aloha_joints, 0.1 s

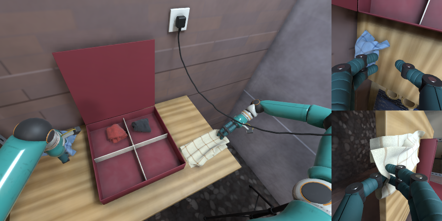R joints 82 101 -79 91 164 -65 -113, 458 -342 749, 1 81 -58, 1 58 81, 0, tips 0 -6 147, 12 6 148, -12 6 148. L joints 122 81 -78 88 88 -77 41, 659 327 887, 38 2 -93, -92 -7 -38, 30, tips 0 24 146, 12 -23 147, -12 -23 147. Torso joints 308. Base. Camera 252 191 1447, 53 -39 -75, -51 -85 8
[2.122, 1.413, -1.366, 1.542, 1.535, -1.337, 0.713, 0.24, 0.000, 0.024, 0.146, 0.012, -0.023, 0.147, -0.012, -0.023, 0.147, 1.422, 1.762, -1.385, 1.588, 2.855, -1.137, -1.967, 0.00, 0.000, -0.006, 0.147, 0.012, 0.006, 0.148, -0.012, 0.006, 0.148, 0.308, 0.000, 0.000, 0.000]

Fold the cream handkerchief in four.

[2.122, 1.414, -1.366, 1.541, 1.536, -1.336, 0.713, 0.23, 0.000, 0.024, 0.146, 0.012, -0.023, 0.147, -0.012, -0.023, 0.147, 1.428, 1.769, -1.383, 1.602, 2.841, -1.125, -1.954, 0.00, 0.000, 0.008, 0.140, 0.012, -0.005, 0.143, -0.012, -0.005, 0.143, 0.308, 0.000, 0.000, 0.000]
